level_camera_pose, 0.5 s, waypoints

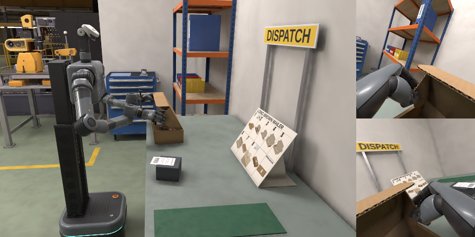R -84 502 1520, 82 46 34, 49 -27 -83, 0, tips 19 38 123, 24 58 125, 6 50 123, -13 50 120. L -146 501 1922, 88 46 -6, -20 26 -94, 1, tips 18 -36 124, 24 -56 126, 6 -52 123, -13 -49 120. Base. Camera 1522, 0 31 95, 100 -1 0
R479625630582546534549473417000t500500500i500500500m500500500r500500500 L464625730588546494480526406001t500500500i500500500m500500500r500500500 B500500500

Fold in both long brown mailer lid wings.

R476633630585539536549469419000t497509497i499489496m500499500 L460633729592539492479532408000t498490497i499511496m500499500
